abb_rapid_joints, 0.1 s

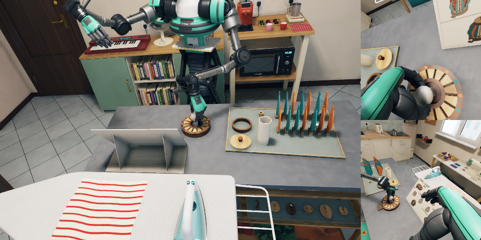R joints 81 26 -21 54 81 -113 -18, 533 -213 1339, -34 26 -90, 59 81 1, 96, tips 15 -12 123, 21 106 124, 4 106 125, -13 107 122, -28 104 102. L joints 25 30 -40 93 23 -93 89, 445 180 878, -21 -31 -93, -55 -75 37, 39, tips 15 -21 124, 24 -75 125, 7 -75 125, -10 -40 66, -21 -39 59. Torso joints 406. Base. Camera 1414 710 1764, -65 -42 -63, -45 88 -13
T_ROB_R: MoveAbsJ [81.4,25.8,-20.5,53.9,81.4,-113.4,-18.3], vmax, fine, tool0;
T_ROB_R: g_MoveTo 96.0;
T_ROB_R: Set_thumb [15.0,-12.0,123.1];
T_ROB_R: Set_index [21.1,105.7,124.2];
T_ROB_R: Set_middle [4.0,106.2,125.3];
T_ROB_R: Set_ring [-12.5,106.7,121.6];
T_ROB_R: Set_little [-28.1,104.4,102.2];
T_ROB_L: MoveAbsJ [24.7,29.8,-40.3,93.2,22.6,-93.1,89.3], vmax, fine, tool0;
T_ROB_L: g_MoveTo 38.6;
T_ROB_L: Set_thumb [15.0,-21.4,124.3];
T_ROB_L: Set_index [23.8,-75.3,125.5];
T_ROB_L: Set_middle [6.5,-74.8,125.4];
T_ROB_L: Set_ring [-9.8,-40.2,65.6];
T_ROB_L: Set_little [-21.2,-39.1,59.4];
Set_torso [405.9];
Set_base [0.0,0.0,0.0];

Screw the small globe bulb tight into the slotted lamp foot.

T_ROB_R: MoveAbsJ [81.3,25.9,-20.5,54.0,81.5,-113.5,-18.2], vmax, fine, tool0;
T_ROB_R: Set_thumb [14.9,-11.9,123.1];
T_ROB_R: Set_index [21.1,105.6,124.2];
T_ROB_R: Set_middle [3.9,106.2,125.3];
T_ROB_R: Set_ring [-12.6,106.7,121.6];
T_ROB_L: MoveAbsJ [24.9,30.5,-40.9,93.4,23.2,-92.0,86.4], vmax, fine, tool0;
T_ROB_L: g_MoveTo 22.6;
T_ROB_L: Set_thumb [16.0,-34.1,121.4];
T_ROB_L: Set_index [22.7,-67.5,123.8];
T_ROB_L: Set_middle [6.5,-67.1,123.0];
T_ROB_L: Set_ring [-9.8,-40.2,63.1];
T_ROB_L: Set_little [-20.6,-38.7,56.9];
